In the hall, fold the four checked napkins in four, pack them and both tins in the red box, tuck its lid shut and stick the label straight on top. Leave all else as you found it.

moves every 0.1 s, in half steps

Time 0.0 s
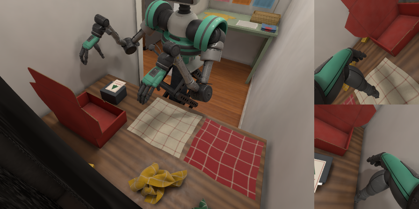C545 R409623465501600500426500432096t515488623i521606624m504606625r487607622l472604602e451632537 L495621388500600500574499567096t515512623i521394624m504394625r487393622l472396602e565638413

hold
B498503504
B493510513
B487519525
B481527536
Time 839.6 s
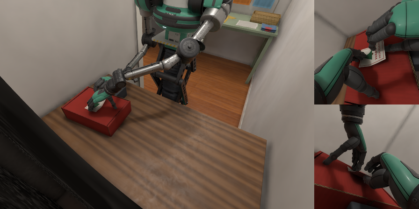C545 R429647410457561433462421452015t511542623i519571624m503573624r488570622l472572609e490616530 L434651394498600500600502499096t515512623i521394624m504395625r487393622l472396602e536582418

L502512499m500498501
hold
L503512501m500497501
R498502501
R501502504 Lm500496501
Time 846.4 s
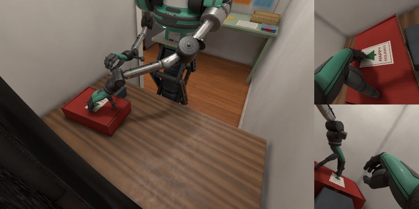C545 R438628447456550425474414457015t511542623i521572625m504573625r488570622l472572609e486599571 L434651394499600498600501498096t515513623i521394624m504394626r487393622l472396602e536580416

L504494499e499486491
L503490501
L502488503501498497500m500502500
L503490515m500498498
L505496525499498498500
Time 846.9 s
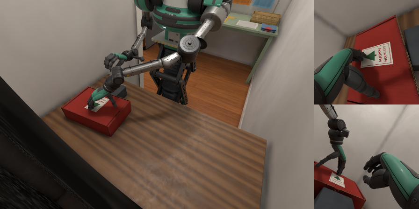C545 R438628447456550425474414457015t511542623i521572625m504573625r488570622l472572609e486599571 L435648395501600498600499499096t515513623i521394624m504396626r487393622l472396602e537578414

L504500531499496498500
L504498531499496498500
L506498530m501499500
L504500527497498499500
L502506513
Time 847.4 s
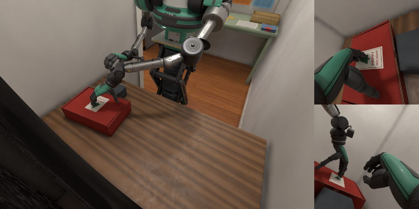C545 R438628447456550425474414457015t511542623i521572625m504573625r488570622l472572609e486599571 L436648403503600496600498502096t515513623i521394624m504394625r487393622l472396602e541580412

L501510504
L500512500
L500512500
L500510500
L501512502
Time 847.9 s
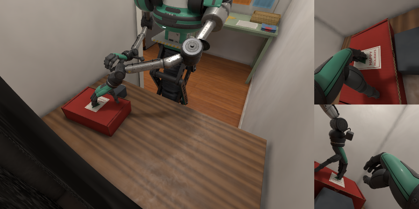C545 R438628447456550425474414457015t511542623i521572625m504573625r488570622l472572609e486599571 L436651403502600496600498503096t515513623i521394624m504394625r487393622l472396602e540581413

L503516501502500499500
L503518501m500499500
L502516499m500499501
hold
R496500498
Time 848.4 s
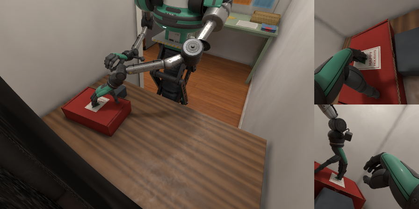C545 R438628447456550425474413457015t511542623i521572625m504573625r488570622l472572609e486599571 L436651403500600496600500503096t515513623i521394624m504395625r487393622l472396602e541581414

Lm500498501
Lm500497501
hold
hold
Lm500496501
hold
Lm501496501
Lm501495501
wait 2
Lm500495500
Lm500494500
hold
L503512501
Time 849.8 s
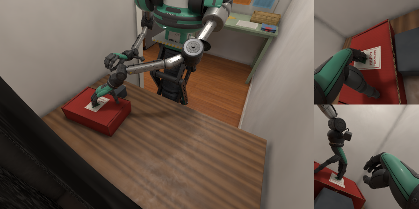C545 R438628447456550425474413457015t511542623i521572625m504573625r488570622l472572609e486600571 L436651403499600496600501503096t515513623i521394624m504395626r487393622l472396602e541582413

L501508502
L500502500
L500496500m500496499
L500490500
L500486500m500500499
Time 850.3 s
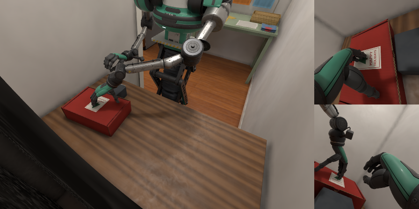C545 R438628447456550425474414457015t511542623i521572625m504573625r488570622l472572609e486600571 L436650403502600497600498502096t515513623i521394624m504389625r487393622l472396602e541581413

L504488509499504498500m500504500
L513494523500510500500e516496489
L517498532501514502500
L520500532501514502500m500501500
L515506526501510502500
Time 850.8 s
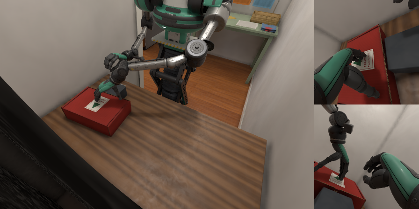C545 R438628447456550425474414457015t511542623i521572625m504573625r488570622l472572609e486599571 L440649410501600496600499493096t515513623i521394624m504393625r487393622l472396602e545581410

L508510512
R500500500 L499510503
L498510501
L500510500
L500512500
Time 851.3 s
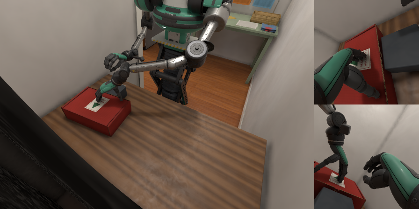C545 R438628447456550425474414457015t511542623i521572625m504573625r488570622l472572609e486599571 L440651410500600497600499492096t515513623i521394624m504394625r487393622l472396602e545582411

L502512499
L503516501
L502516499
L502516499
Lm500500501
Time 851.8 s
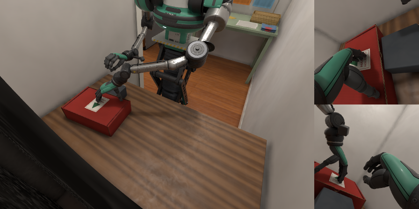C545 R438628447456550425474413457015t511542623i521572625m504573625r488570622l472572609e486599571 L440652411498600497600502492096t515513623i521394624m504394624r487393622l472396602e546583411

hold
Lm499499502
hold
Lt500499500
L502516499500500493500
hold
Lm500498501
hold
L503516493500502493500
L501516487
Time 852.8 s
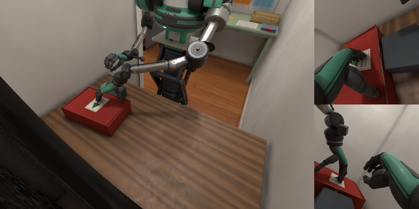C545 R438628447456550425474413457015t511542623i521572625m504573625r488570622l472572609e486599571 L440652410497600496600503491096t516512623i521394624m505394625r487393622l472396602e546583411

L498514482500502493500m499497501
L496514481500502493500
L498516482500504493500
L499516481
L500516478500502493500m497497500
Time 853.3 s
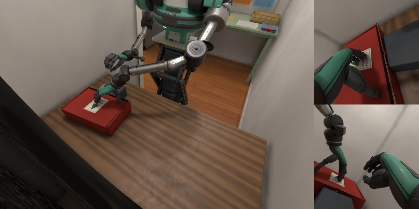C545 R438628447456550425474413457015t511542623i521572625m504573625r488570622l472572609e486599571 L439652407497600496599503488096t516512623i521394624m506392625r487393622l472396602e544582412

L500514478500502493500
L498514480500502493500m496501501
L498514480500502493500t499500500m496503501
L500514478500502493500t499500500m496504501
L501514477m496505502
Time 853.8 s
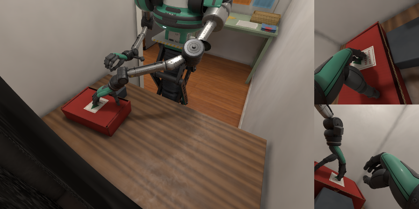C545 R438628447456550425474413457015t511542623i521572625m504573625r488570622l472572609e486599571 L438652403498600497599502484096t516513622i521394624m505389624r487393622l472396602e542582413

L500514478498502494500t499500500m496507502
L501514477m496508503
L501514477500500493500m496508502
L501514477500500493500t499498500m497509502
L501514477500502493500t499497500m497510502
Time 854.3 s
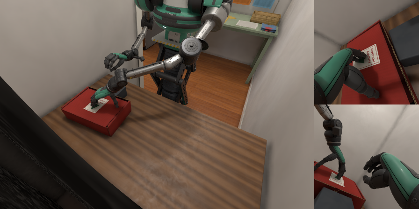C545 R438628447456550425474413457015t511542623i521572625m504573625r488570622l472572609e486599571 L436651399497600497598502481096t515512622i521394624m504390625r487393622l472396602e539581415

L502516474498502494500t499497500m497510502
L501516477t500497500m497510502
L503516476500500493500t500497501m497510503
L503516476500502493500e472482512
L503516476m497510502e474482511
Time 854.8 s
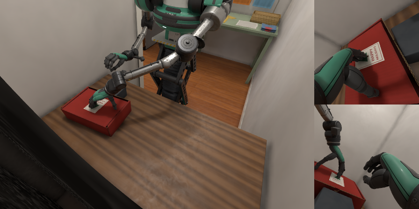C545 R438628448456550425474413457015t511542623i521572625m504573625r488570622l472572609e486599571 L435651395497600497597502477096t516509623i521394624m504393625r487393622l472396602e534578417

Lt499499500e481488511
hold
Lt498499500
Lm496507502
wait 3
Lm497506502
hold
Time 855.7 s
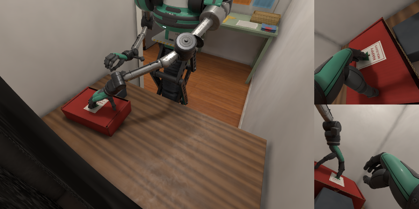C545 R438628448456550425474413457015t511542623i521572625m504573625r488570622l472572609e486599571 L435651394497600497597502477096t515508623i521394624m503395625r487393622l472396602e533577417

Lm498506502
L507516495
L508518502m498506502
L509516506500494493500
L510516510t501501501m499505502
L510516510500496493500t501503500
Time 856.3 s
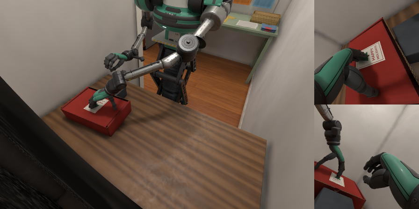C545 R438628447456550425474413457015t511542623i521572625m504573625r488570622l472572609e486599571 L436651396497600497598502480096t514509623i521394624m501394625r487393622l472396602e535578415

L509516513500496493500t502503500e504498492
L509516516t502503499
L508516519500498493500m504506502
L509514520t501501499
L510514518502500492500m506507501
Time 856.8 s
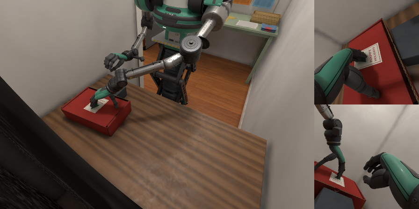C545 R438628447456550425474414457015t511542623i521572625m504573625r488570622l472572609e486600571 L437651398497600496599503483096t516512623i521394624m500393626r487393622l472396602e539578412

L506514513502500492500m504507501
Lt499500500m504507501
Lt499500501m505507502
hold
Lm506507502
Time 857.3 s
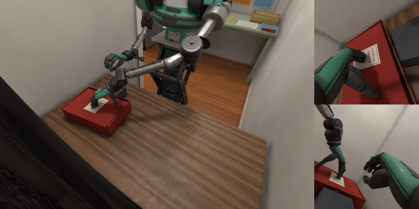C545 R438628447456550425474414457015t511542623i521572625m504573625r488570622l472572609e486600571 L437651400497600496599502484096t515513623i521394624m502394625r487393622l472396602e539578412

Lm506507502
hold
Lm505507502
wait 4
Lm502506502
hold
L505506504
L507496503
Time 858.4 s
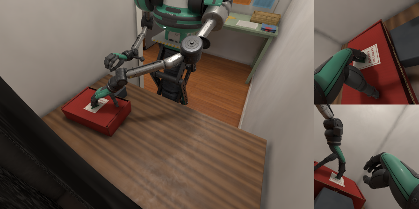C545 R438628447456550425474414457015t511542623i521572625m504573625r488570622l472572609e486600571 L437651400498600496599502484096t515512623i521394624m505394626r487393622l472396602e539578412

L504488502m501506501
L502480499
L502466496m498497499
L506456491m498495499
L508452490m498495499
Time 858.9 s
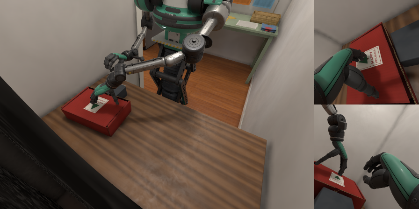C545 R438628447456550425474414457015t511542623i521572625m504573625r488570622l472572609e486600571 L438645399500600496599499483096t515512623i521394624m505396626r487393622l472396602e541575409

L508454490
L505468494
hold
hold
hold
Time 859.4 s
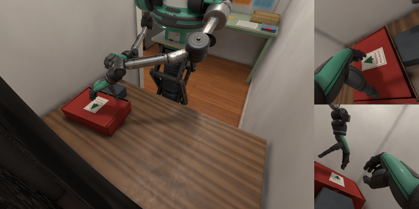C545 R438628447456550425474414457015t511542623i521572625m504573625r488570622l472572609e486600571 L439638398500600496599499483096t515512623i521394624m504394626r487393622l472396602e543572406

L500500500
hold
L495498503499500503500
L487492506500498507500
L478486510501494512500e500520510
L471480508500492514500e501534519
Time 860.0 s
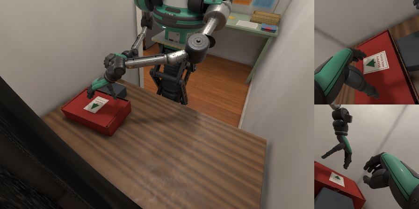C545 R438628447456550425474414457015t511542623i521572625m504573625r488570622l472572609e486599571 L435636399495600497599505486096t515512623i521394624m504394626r487393622l472396602e543574407

L468476503501488519500e501542523
L470472492502482520500e505546525
L477472474500476522500e509550530
L487476456500470522500e509554535
L503482437502464520500e513554537
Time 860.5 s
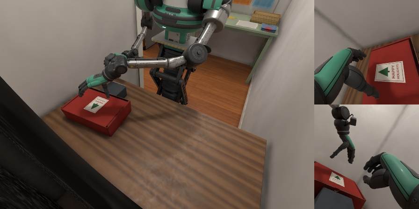C545 R438628447456550425474414457015t511542623i521572625m504573625r488570622l472572609e486599571 L429629393477597495597523507096t515512623i522394624m504394626r487393622l472396602e545586414

L522494422501460516500e516552540
L538502414499458513500e517548542
L551516412500458510500e517544539
L560526415501460504500e518540536
L561530427501464502500e514532531
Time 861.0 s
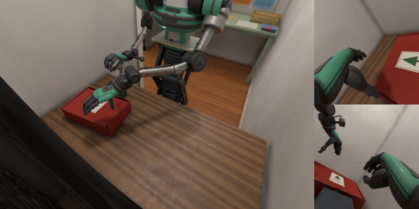C545 R438628447456550425474414457015t511542623i521572625m504573625r488570622l472572609e486599571 L440632370472595487586531541096t515512623i522394624m504394626r487393622l472396602e549598424

L555528443500472500500e513524525
L542520462499480498500e508516519
L524512481
hold
hold
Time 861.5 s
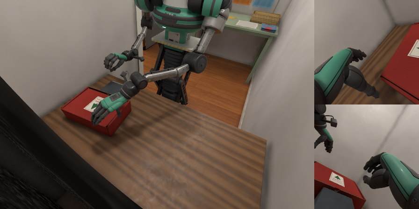C545 R438628447456550425474414457015t511542623i521572625m504573625r488570622l472572609e486600571 L448636363474595484580531551096t515512623i522394624m504394626r487393622l472396602e551602428

hold
hold
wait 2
R503500498
R511498488500494500500
R526498467502484496500e492510488
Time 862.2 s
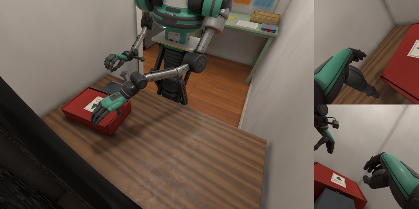C545 R440628445459550424475414456015t511542623i521572625m504573625r488570622l472572609e485600571 L448636363474595484581531551096t515512623i522394624m504394626r487393622l472396602e551602428

R543498446504474492500e490518478
R559498430509466489500e484524470
R569500424515462487500e475526464
R573504423520462486500e469528455
R569508428527466486500e465528449
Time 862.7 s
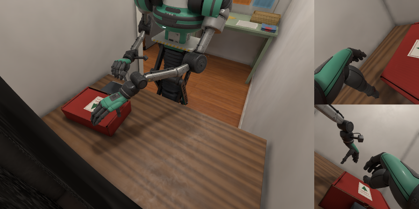C545 R457629426488563423483422439015t511542623i521572625m504573625r488570622l472572609e481606562 L448636363474595484581531551096t515512623i522394624m504394626r487393622l472396602e551602428

R554512437534474489500e461526447
R534512447539486493500e459524443
R514508457538500496500e458520442
R492500464535512498500e460516442
R476490473528522502500e463512446
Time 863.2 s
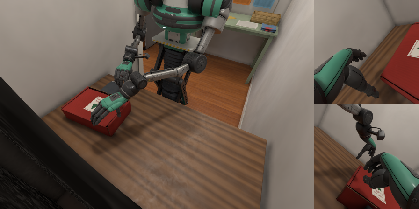C545 R462632415495585447481447417015t511542623i521572625m504573625r488570622l472572609e471612546 L448636363474595484581531551096t515512623i522394624m504394626r487393622l472396602e551602428

R468482481522526504500e469508451
R465478488514528503500e474504459 L500500500
R470478492508524502500e480502468
R478484496505518504500e487502477
R489490498502510503500e494500487
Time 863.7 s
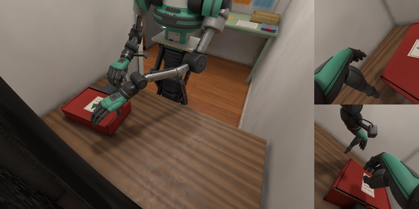C545 R454628413482589458465455418015t511542623i521572625m504573625r488570622l472572609e465613537 L448636363474595484581531551096t515512623i522394624m504394626r487393622l472396602e551602428

Re497500495
hold
R500500500500500500500 L500500500500498500500
hold
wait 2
R501500502
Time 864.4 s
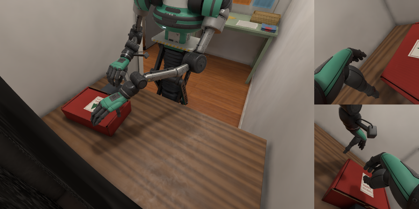C545 R454627413482589458465455418015t511542623i521572625m504573625r488570622l472572609e465614536 L448636363474595483580531551096t515512623i522394624m504394626r487393622l472396602e551602428

hold
hold
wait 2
Rt504481502i500498500m500497500r500501500
Rt504475502i500503500m500503500r500506500l500506500
Rt503474501i500509500m500509500r500512500l501510500
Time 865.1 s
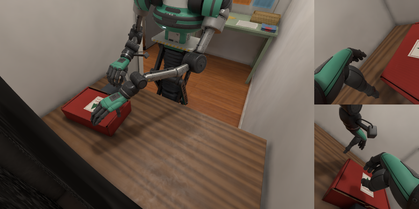C545 R454627413482589458465455418030t514527625i521572625m504572625r488572622l472574609e465614536 L448636363474595483580531551096t515512623i522394624m504394626r487393622l472396602e551602428

Rt501482500i500512500m500512500r500512500l501511500
Rr500509500
Rr500504500l500503500
Rl500503500
hold
Rl500501500
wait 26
R500502500 L500502500
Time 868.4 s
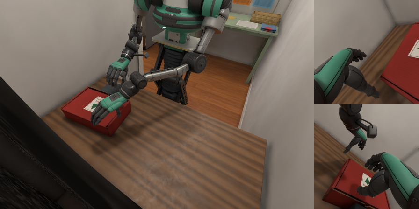C545 R454627413482589458465455418060t515509625i521584625m504584625r488585622l473587609e465614536 L448636363474595483580531551096t515512623i522394624m504394626r487393622l472396602e551602428

R500510500e516514499 L500512500e500512500
R501526502e529534500 L500526500e500530500
R503544501e533550499 L501544502e500548500
R502554499e530554498 L500554500e500552500
R499554498e528550498 L500554500e500552500
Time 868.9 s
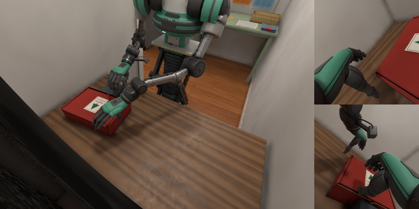C545 R455636413482589458465455418060t515509625i521584625m504584625r488585622l473587609e471622536 L448645363474595484580531551096t515512623i522394624m504394626r487393622l472396602e551610428

R500546500e520548498 L500546500e502548499
R501542502502500499500e518546498 L500540500e501548497
R501538502e517546496 L500540500e501548497
R500538500e518546498 L500540500e501548497
R500538500e518544498 L500538500e501548497
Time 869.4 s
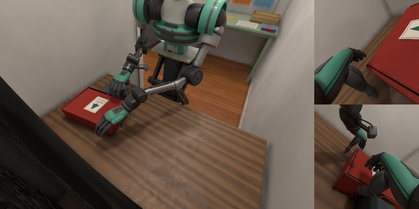C545 R455648413482590459464455418060t515509625i521584625m504584625r488585622l473587609e476634536 L448657363474595484580531551096t515512623i522394624m504394626r487393622l472396602e551623428

R500532500498500501500e519544496 L500530500e501548497
R500518500e518538495 L502516499e501540497
R500504500e514518495 L502502499
R500496500e506502498
Re503496501
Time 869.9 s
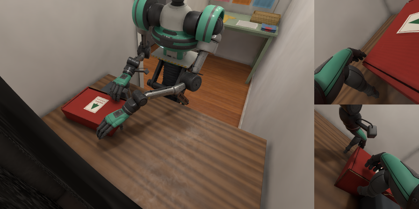C545 R454652413482589458465454418060t515509625i521584625m504584625r488585622l473587609e480641535 L448660363474595483580531551096t515512623i522394624m504394626r487393622l472396602e551630427

L499504503
hold
hold
hold
hold
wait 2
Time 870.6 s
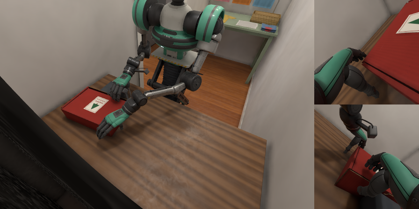C545 R455652413482589458465455418060t515509625i521584625m504584625r488585622l473587609e480641535 L448661363474595483580531551096t515512623i522394624m504394626r487393622l472396602e551630427

R500500500
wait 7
R498500494e489500495 L503500505
R495500489e479502490 L505500511e514504495
R494500487e476502490 L505502514e519504492
R494500487e476500490 L505502511500502500500e517502493
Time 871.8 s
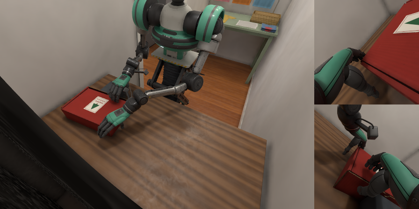C545 R454652411482589458465455418060t515509625i521584625m504584625r488585622l473587609e477642533 L448661366474595483580531551096t515512623i522394624m504394626r487393622l472396602e553631427

R495500486e476498490 L505500511e515502494
R494500487e476500490 L506500513e515502494
R496502491e484500491 L503500512e514502493
R498500494e494500495 L503500508e513500491
R497500495e498500497 L503500508i500501501e512498492
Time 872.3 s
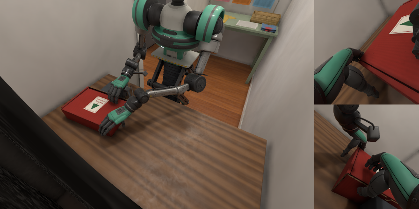C545 R453652408482589459465455418062t515507624i521584625m504584625r488585622l473587609e472642531 L449661368474595483580531551096t515512623i521392623m504394626r487393622l472396602e557631425

R497500495t500503500e499500496 L503500508i500502501e512498492
R495500493e498500494 L504500509e513498491
R497502492t500506500e498500494 L504500509i501505502e513498491
R497502492e498500494 L504502509i501506502e513498491
R495502493t501508500e499502496 L504502509e513498491
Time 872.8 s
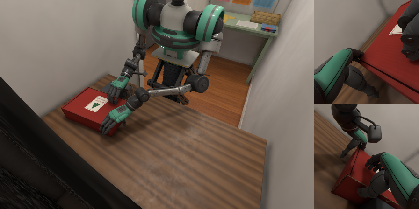C545 R452652407482589459465455418064t514505624i521584625m504584625r488585622l473587609e471642530 L450661370474595483580531551096t515512623i520391623m504394626r487393622l472396602e560630423

R494500492t501509500e499502496 L502502511i501507502e513498491
R496500491498502501500t501510500e498500494 L504502509i502507503e512498492
R495502486t501512500e495500489 L499502503i503508503e506496491
R494502480498504501500t502514500e491500484 L495502493500504500500i503510504e498492489
R491502477t502515500e486500480 L493504486500506500500i503512504
